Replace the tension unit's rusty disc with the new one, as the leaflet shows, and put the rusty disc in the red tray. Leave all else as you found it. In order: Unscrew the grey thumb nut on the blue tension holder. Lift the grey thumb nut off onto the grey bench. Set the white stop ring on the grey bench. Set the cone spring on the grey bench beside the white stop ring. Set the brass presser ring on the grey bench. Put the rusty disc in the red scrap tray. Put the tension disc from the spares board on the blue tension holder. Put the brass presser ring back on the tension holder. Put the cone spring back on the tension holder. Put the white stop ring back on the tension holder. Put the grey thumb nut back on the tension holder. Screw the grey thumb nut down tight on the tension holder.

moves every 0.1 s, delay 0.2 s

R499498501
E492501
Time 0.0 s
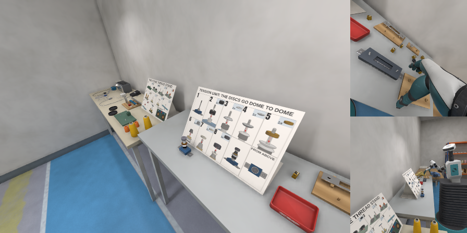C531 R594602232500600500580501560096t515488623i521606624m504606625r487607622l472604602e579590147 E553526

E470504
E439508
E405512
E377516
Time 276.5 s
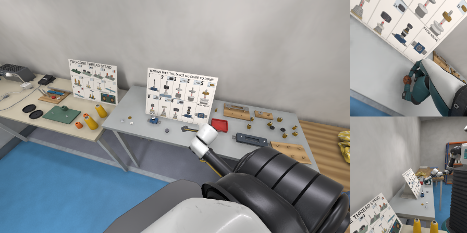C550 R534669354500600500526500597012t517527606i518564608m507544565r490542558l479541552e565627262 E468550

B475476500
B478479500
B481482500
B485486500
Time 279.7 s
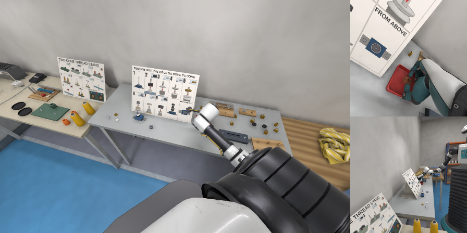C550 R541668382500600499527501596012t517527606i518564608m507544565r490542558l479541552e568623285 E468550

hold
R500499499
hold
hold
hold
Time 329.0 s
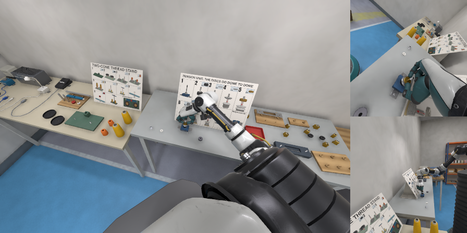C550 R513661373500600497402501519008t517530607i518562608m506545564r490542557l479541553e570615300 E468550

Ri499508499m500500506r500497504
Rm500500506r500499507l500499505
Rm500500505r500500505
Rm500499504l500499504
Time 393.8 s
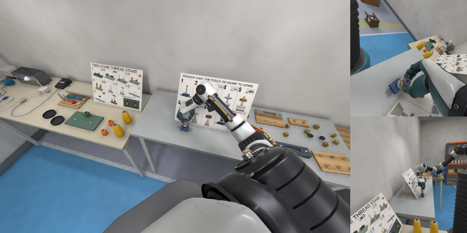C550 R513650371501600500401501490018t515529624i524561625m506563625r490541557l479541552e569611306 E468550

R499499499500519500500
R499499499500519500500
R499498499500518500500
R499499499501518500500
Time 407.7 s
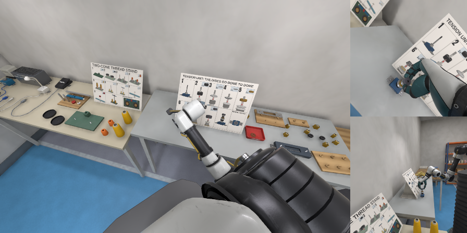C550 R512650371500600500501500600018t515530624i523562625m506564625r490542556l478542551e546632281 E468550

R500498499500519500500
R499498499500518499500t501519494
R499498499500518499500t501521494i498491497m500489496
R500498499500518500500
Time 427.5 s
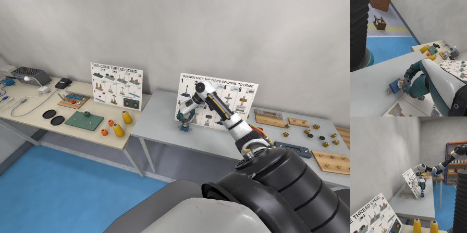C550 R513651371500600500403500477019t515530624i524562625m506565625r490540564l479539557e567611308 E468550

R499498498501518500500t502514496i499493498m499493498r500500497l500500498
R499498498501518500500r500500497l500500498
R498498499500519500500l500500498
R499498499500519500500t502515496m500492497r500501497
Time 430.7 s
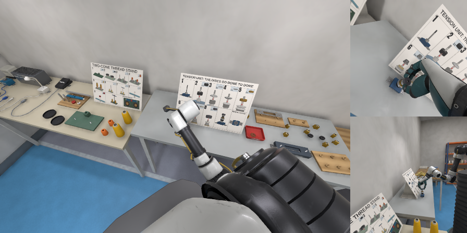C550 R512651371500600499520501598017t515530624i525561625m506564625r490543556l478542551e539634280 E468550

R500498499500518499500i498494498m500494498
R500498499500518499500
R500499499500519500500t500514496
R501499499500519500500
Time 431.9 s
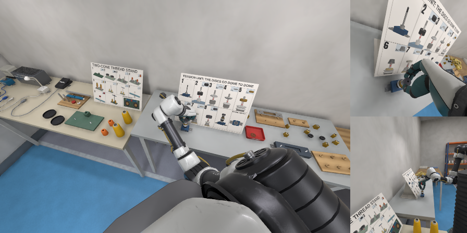C550 R512651371500600500582500557017t515531624i524561625m505564625r490543556l478542551e519631287 E468550

R501498498499515500500
R501498498499511500500
R501498498500506500500
hold
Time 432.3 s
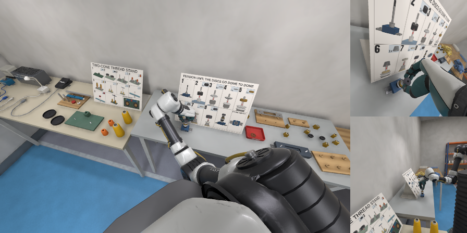C550 R512651371500600500593500537017t515531624i524561625m505564625r490543556l478542551e515629291 E468550

hold
Rt500516495i499493497m500494497
Rt500505498i500498499m500498499
Rt500499500i500501500m500501500
Rt500497500i500503500m500503500
Rt500496500i499505500m500505500
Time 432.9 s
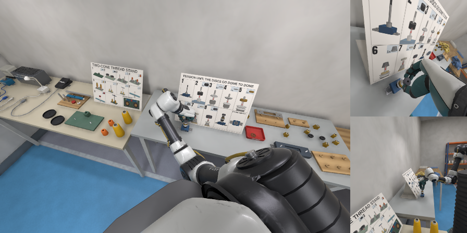C550 R512651371500600500594500533018t515529624i524562625m505564625r490543556l478542551e515629292 E468550

Rt499489500i500514500m500511500r500500503l500499504
R499499499i500511500r500499503l500499503
Rt500494500m501506500r500498507l501498506
Rr500499503l500499503
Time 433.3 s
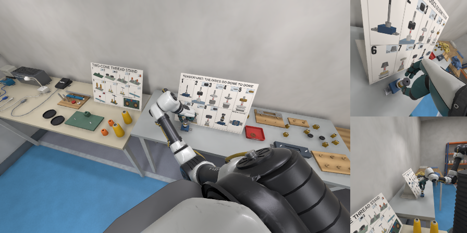C550 R512650371500600500594500534035t515522624i524571625m505572625r490542557l478541553e515629292 E468550

Rl500500503
R499498499500499500500r500500502l500500502
R499498499500492500500
R499499498500484500500
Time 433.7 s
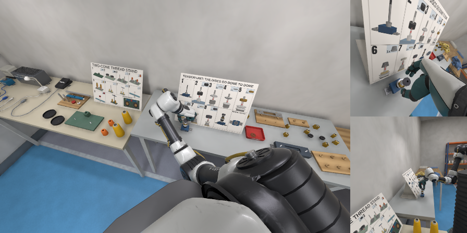C550 R512651371500600500594500534042t515518624i524575625m506576625r490541562l478540557e515629292 E468550

R500499498500473500500r500500502l501500501
R500499498500465500500
R500498499500460500500r500500502
R500498499500460500500l500500501
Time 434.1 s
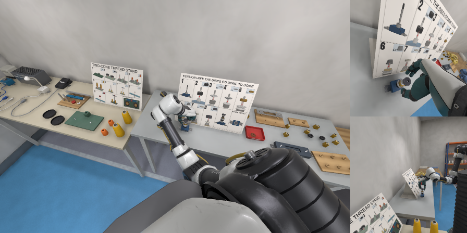C550 R512651371500600499582500558042t515518624i524575625m506576625r490541564l479539559e517631288 E468550

R500498499500460500500
R500499498500460500500
R500499499500460501500
R500498499500460501500
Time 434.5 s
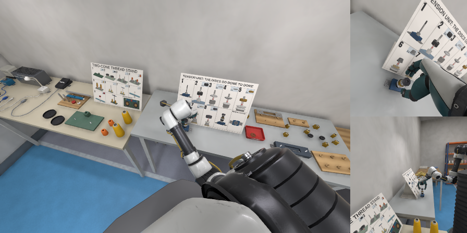C550 R512651371501600499539501592042t515518624i524575625m506576625r490541566l479539560e529634282 E468550

R499498499500460501500
R499499499500460500500
R499499499500460500500
R499498500500460501500
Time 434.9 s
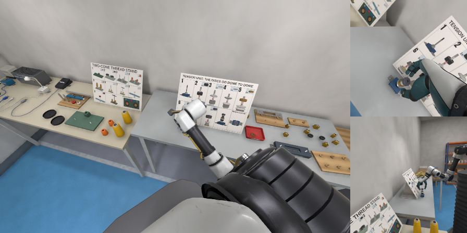C550 R513651371501600499485501599042t515518624i524575625m506576625r490541566l479539560e549632282 E468550

R499498500500460501500
R500499500499460501500
R500499500499460501500
R500498500499460501500
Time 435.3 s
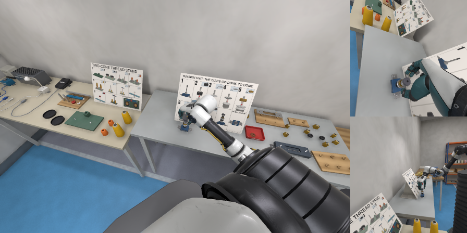C550 R512651371501600500435501576042t515518624i524575625m506576625r490541566l479539560e570621288 E468550

R499498501500460501500
R500499501500460500500
R500498501500460500500
R499498500499461500500
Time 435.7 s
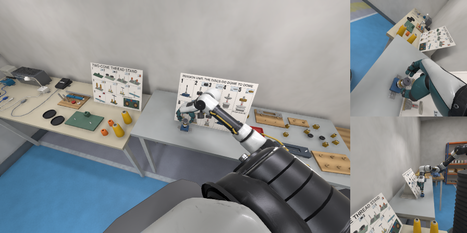C550 R512651372501600501405501530042t515518624i524575625m506576625r490541566l479539560e577611298 E468550

R498498499499467500500
R498498499499476500500
R500498498500487500500
R501498497
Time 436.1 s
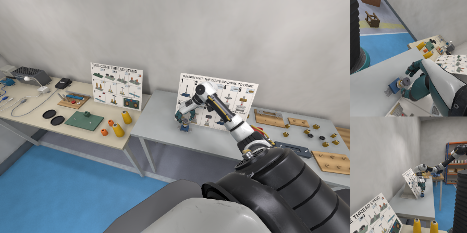C550 R512651372501600500402501482042t515518624i524575625m506576625r490541566l479539560e568611306 E468550

hold
hold
hold
R500499499t500505500i500496500m500496500
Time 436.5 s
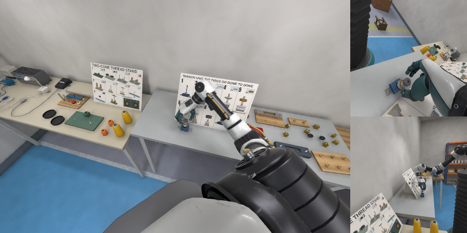C550 R513651371500600500403500474042t515518624i524575625m506576625r490541566l479539560e566612308 E468550

hold
Ri500496500m500496500
Rt500504500i500496500m500496500
Ri500496500m500496500
Rt500503500i500496500m500496500
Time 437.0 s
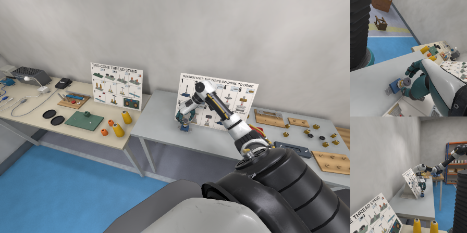C550 R513651371500600500403501474034t515522624i524571625m506572625r490541566l479539560e566612308 E468550

Rt500504500i500496500m500496500
Ri500496500m500496500
Rt500504500i500496500m500496500
Rt500504500i500496500m500501500
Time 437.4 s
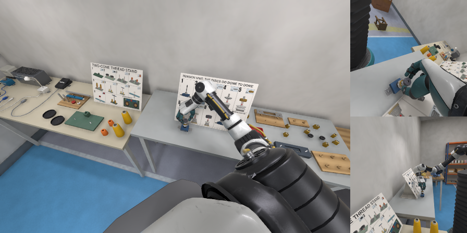C550 R513651371500600500403501474026t515526624i524567625m506567625r490541566l479539560e566612308 E468550

Rt500499500i500496500m500501500
Ri500496500
Rt500505499i499499500m500498500
Rt501514497i499496498m500494498r500500498l500500498
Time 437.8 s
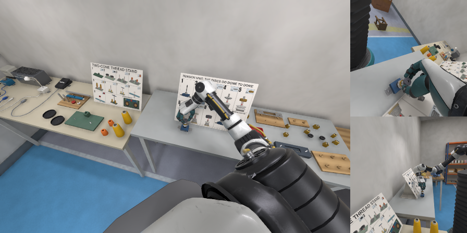C550 R513651371500600500403501474022t515528625i524562625m506566625r490541566l479539560e566612308 E468550

Ri499496498r500500497l501500497
Rt500510497
Rt500511497i499494498m500494498r500500497l501501497
Rt501514496i499493498m500493498r500500497
R498498499500503500500l500500498
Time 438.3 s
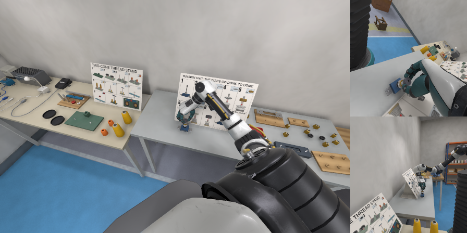C550 R513651371500600500403501475018t515530624i524562625m506565625r490541563l479539557e566612308 E468550

R498498499500507500500r500501497l500500498
R499498499500513500500l500500498
R499498499500517500500t501517495i499493498m499493497r500501497l500501498
R499498499500518500500m499492497r500501497l500501498
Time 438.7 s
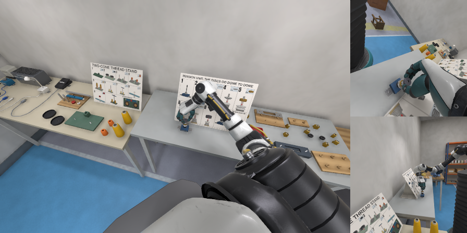C550 R513651371501600500402501480018t515530624i524561625m507564625r490541560l479540554e567611307 E468550

R499498499500518500500l500501498
R499498499501518500500t502518495r500501498
R499498499501519500500r500501499
R499498499500519500500t502518494m500491497
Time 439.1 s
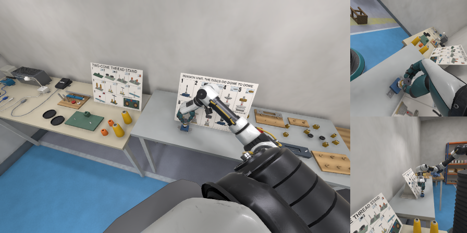C550 R513651371501600500400501505017t515530624i524561625m506565625r490542557l478541551e573610304 E468550

R499498500500518500500
R499498500500518500500t502518494i498492498m500490496
R499499500501518500500i498492497
R499499500501518500500t502519494
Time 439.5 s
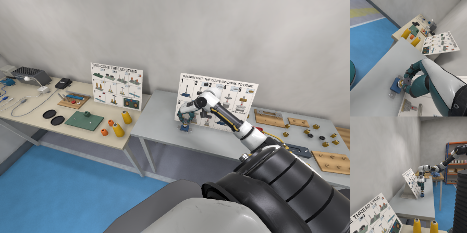C550 R513651371501600500405501530017t515531624i524561625m506565625r490543556l478541551e578610299 E468550

R499499500500518500500t502519493m499489495
R499499500500519500500
R499498500500519499500
R499498500500519499500
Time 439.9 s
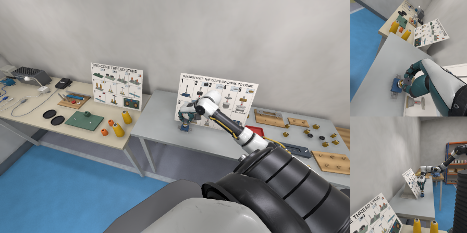C550 R513651371500600500415500553017t515531624i524561625m506565625r490543556l478541551e579612295 E468550

R499498500500518499500
R500498500500518500500
R500498500500518500500
R500498500500518499500
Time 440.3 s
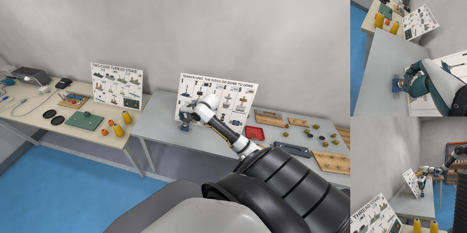C550 R513651371500600500432501573016t516531624i524561625m506565625r490543556l478541551e575617290 E468550

R499498500500518499500
R500498500500518499500
R500498500501519499500
R500498500501518499500
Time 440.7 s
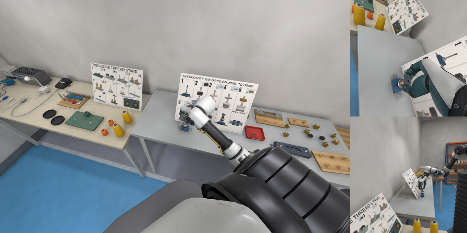C550 R513651371500600499452501588016t516532624i524561625m506565625r490543556l478541551e568623286 E468550

R500498500500518500500
R500498500500518500500t499519494i498491497
R500498500500519499500
R500498500500519499500
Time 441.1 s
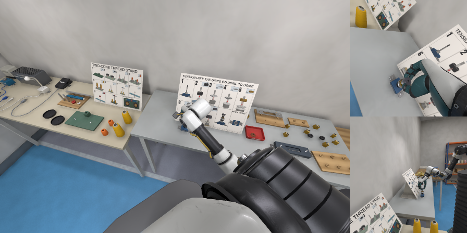C550 R512651371500600500475500597016t517532624i524561625m506565625r490543556l478541551e558629283 E468550

R501498500500518499500
R501498500500518499500
R501498500500518499500
R501498500500519499500
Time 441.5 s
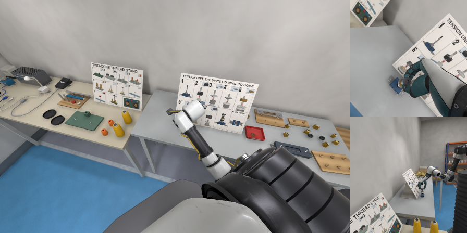C550 R512651371500600500501500600017t516531624i524561625m506565625r490543556l478541551e547632281 E468550

R501498499500518499500
R501498499500518499500
R501498499500518500500
R501498498500519500500
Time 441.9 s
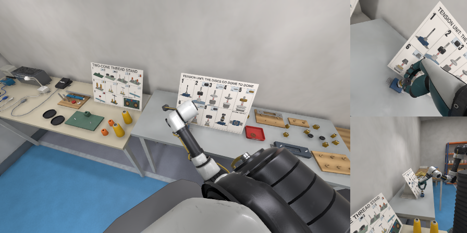C550 R512651371500600500526500597016t516531624i524561625m506565625r490543556l478541551e537634280 E468550

R502498498500518499500
R501499499500518499500
R501498499500518499500
R502498498500519500500
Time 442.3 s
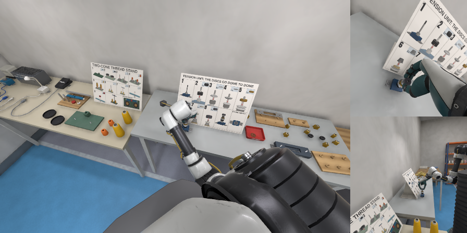C550 R512651371500600500549500587016t516531624i524561625m506564625r490543556l478541551e529634281 E468550

R502498498499519500500
R502498498499518499500t499519493i498492498
R502499498499518499500
R502499498500518499500
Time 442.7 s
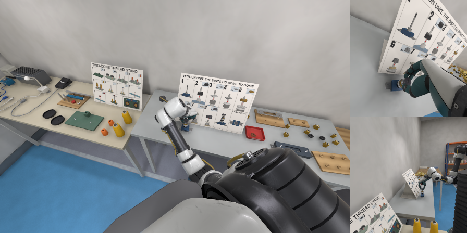C550 R512651371499600500570501571016t516531624i524561625m506564625r490543556l478541551e523633284 E468550

R502499498500519500500
R501499498499519500500
R501499498499518500500
R501499498499515499500
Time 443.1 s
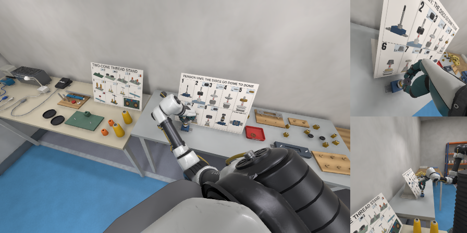C550 R512651372500600500586500552016t516531624i524560625m506564625r490543556l478541551e518631288 E468550

R501499497499511499500
hold
R501498497500502500500
hold
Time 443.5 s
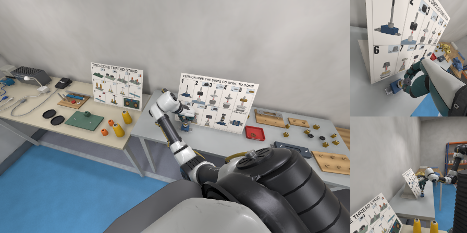C550 R512651372500600500594500535016t515531624i524560625m506564625r490543556l478541551e515629291 E468550

hold
Rt499515495i499495498m500493497
R501499497t500505498i500498499m500497499
Rt500499500i500501500m500501500
Rt500497500i500503500m500503500
Rt500496500i499505500m500505500
Rt499489500i500515500m500511500r500500503l500499501
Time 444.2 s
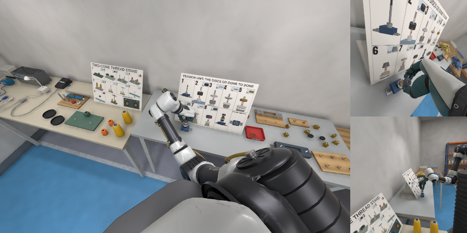C550 R512651372500600501594500534018t516529624i524561625m506565625r490543556l478541551e515629292 E468550

Rt499488500i500516500m500508501r500499504l501498505
Rt499493500i500509500r500498507l500499504
Rt500499500i500501500m500501500r500499504l500499503
Rr500501503l500500502
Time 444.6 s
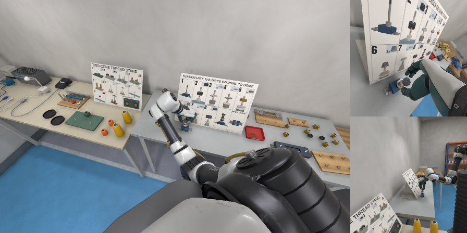C550 R512651371500600500594500534040t515519624i524574625m506574625r490542558l478540553e515629292 E468550

R500498499500499500500r500500502
R500498499500492500500l500500502
R499498499500484500500
R499499498500473500500r500500502l500500502
